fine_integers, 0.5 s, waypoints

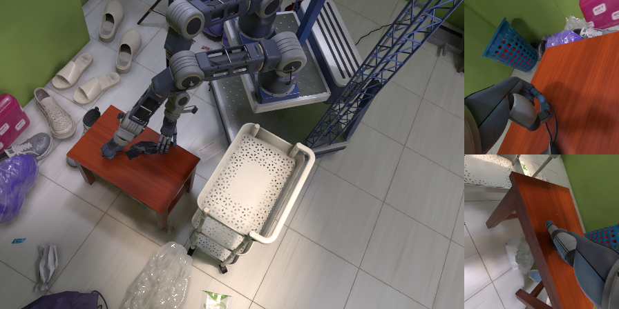R 617 143 354, 4 -22 -97, 47 86 -18, 25, tips 47 87 62, 22 121 81, 4 129 85, -14 121 82. L 863 190 358, 0 0 -100, -95 -33 0, 0, tips 15 -33 90, 16 -45 91, 5 -38 53, -8 -37 47. Camera 794 877 1842, -25 -35 -90, -95 28 16
61708,14324,35372,7324,29443,-3144,2549,4671,8703,6208,2231,12090,8129,382,12933,8527,-1449,12118,8214,86283,19021,35783,25568,-18225,-38,0,1493,-3271,9010,1623,-4451,9095,543,-3770,5284,-843,-3657,4663

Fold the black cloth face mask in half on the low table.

61514,14111,34929,7286,29521,-3622,1073,4674,8705,6198,2231,12190,8029,587,12090,9405,-1443,12127,8204,88182,16582,35755,23016,-21371,-94,0,1493,-3771,8810,1683,-4096,8959,540,-3774,5279,-841,-3661,4656
